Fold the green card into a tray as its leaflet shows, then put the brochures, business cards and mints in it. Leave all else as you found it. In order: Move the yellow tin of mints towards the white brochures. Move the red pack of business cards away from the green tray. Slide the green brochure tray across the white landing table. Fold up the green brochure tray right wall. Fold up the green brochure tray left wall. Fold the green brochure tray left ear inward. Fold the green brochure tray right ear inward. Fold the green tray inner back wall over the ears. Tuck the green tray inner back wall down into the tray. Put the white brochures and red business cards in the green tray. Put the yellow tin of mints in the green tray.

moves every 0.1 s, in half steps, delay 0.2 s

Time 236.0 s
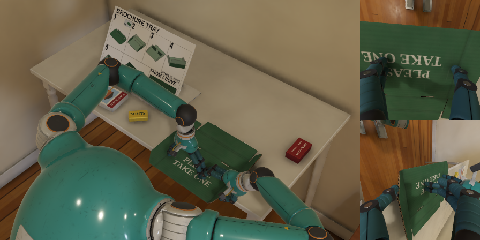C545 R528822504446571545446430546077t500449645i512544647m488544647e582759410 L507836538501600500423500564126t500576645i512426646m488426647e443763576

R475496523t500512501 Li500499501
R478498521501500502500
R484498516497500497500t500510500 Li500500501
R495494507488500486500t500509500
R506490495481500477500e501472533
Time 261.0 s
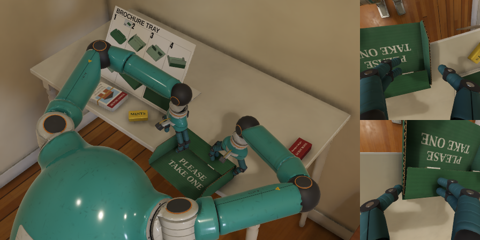C545 R540824528478595520424470558071t500455645i512544647m488542646e580759447 L496817550489599512447484583076t500547645i512454646m488454646e437746577

Rm500490500
Rt500502501m500490501
hold
Rm500491501
L504502502500506500500t500496500i500505500m500505500e503492497
Rm500492500 L517502504496530501500t500489500i500512500m500512500
L529498507493556501500t500488500i500512500m500512500
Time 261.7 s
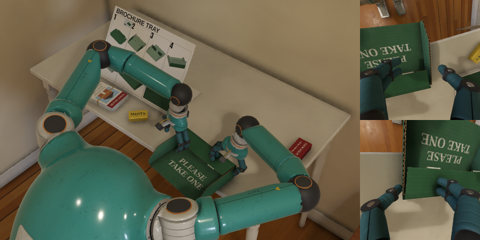C545 R540824528478595520424470558071t500455646i512544647m488543647e580759447 L496817550489599513449484584074t500546645i512455646m488455646e437745577

L536498506492566499500t500488500i500512500m500512500
Rm500493500 L539500506492566499500t500488500i500512500m500512500
L538500505492568499500t500499500i500501500m500501500
L536498506492568499500t500491498i500507499m500507499e510504497
Rt500502499m500493500 L536498506492568499500t500496500i500504500m500504500e516504494
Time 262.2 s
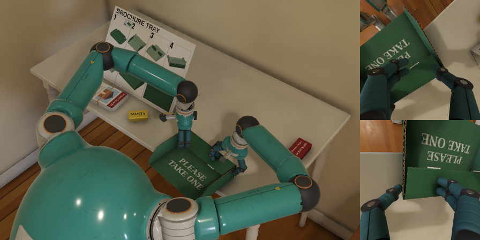C545 R540824528478595520424470558071t500455646i512544647m488543647e580759447 L505817552496599509503491600041t500530645i512471647m488471647e440748576

L538498505492566499500t500492498i500507499m500507499e516506494
Rm500494500 L536500506492566499500t500483494i500514496m500514496
Rt500502500 L539500509492564499500t500496500i500503500m500503500
L539514512493554501500t500490498i500508498m500508498
Rm500494501 L536526512496540501500t500509504i500494502m500494502
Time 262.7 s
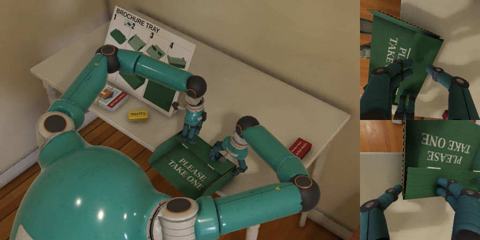C545 R540824528478595520424470558072t500454645i512544647m488543646e580759447 L516816553500600502560498580016t500516642i512482644m488482644e445750575

L522536508499520498500
Rm500495501 L506540500
L496542495i500497501m500497501
L494552492500500500500i500497502m500497502
L492558494i500495503m500495503e503520500
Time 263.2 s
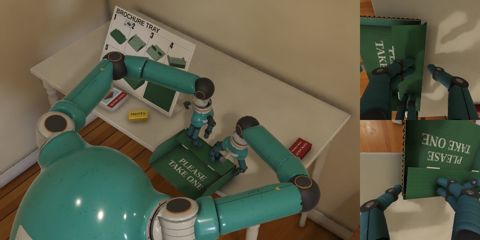C545 R540825527478596520424471558072t500454645i512544647m488543647e580759447 L520822554500600500574499567027t500524646i512480644m488480644e449755573

Rt500503501 L493550498i500495503m500495503
Rt500502501m500499500 L497520500
Rm500501500 Lm500500501
Rt500501500m500503500 Lm500501500
Rm500504500 Li500501500
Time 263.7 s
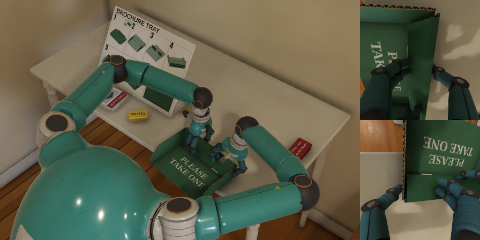C545 R540826528479596518424472558069t500456646i512544647m488540647e580759448 L519831553500600500574500567035t500526646i512474647m488473648e449758574

R502494499t500500499i500495500m500494500 Lt500493498i500506499m500507498
R505468493i500488500m500488500 L503504503i500506498
R509448489500496500500i500488500 L505506506m500507498
R505456496499484496500t500499500i500488500m500489499 L507506505t500494498i500506498m500507498
R497474505499470493500i500495500m500494499e494482518 L508506506t500494498i500506498m500507498
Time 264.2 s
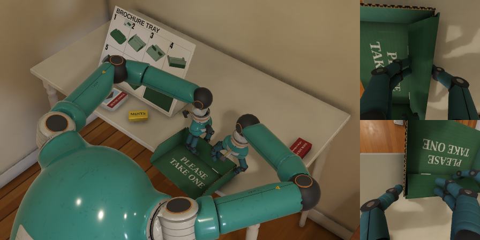C545 R541820526479596518423472557061t500456645i512535647m488533647e580756446 L520831554500600500574500567030t500523645i512476647m488476647e449759573

R492480512499464493500i500495500m500496500e492484525 L508510506t500494498m500507498
R493482511499462493500t500506500i500498499m500498499 L504514505t500493499i500506499
R495492512499454490500t500516499i500491498m500491498 L503514503t500493499i500506499m500507499
R497500515500446487500t500508500i500498500m500499500 L503512503t500493498i500506499m500507499
R499502517500442487500t500511500 Lt500492498i500506499m500507499
